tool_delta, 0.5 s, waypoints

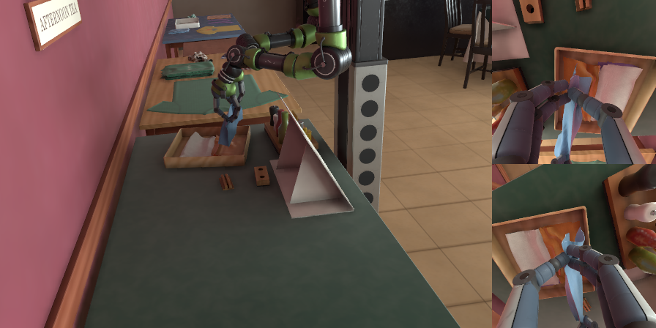R -83 570 1811, 3 100 0, 99 -3 -16, 0, tips 0 -14 144, 12 -2 144, -12 -3 145. L -111 570 1623, 2 100 0, -100 2 8, 0, tips 0 -1 143, 12 -16 144, -12 -11 147. Base. Camera 743, -3 42 90, 100 7 0

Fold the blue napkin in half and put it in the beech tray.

R493456484500500500500t500514494i500491495m500489494 L508544489502500500500t500486492i500504499m500517493 B500500500
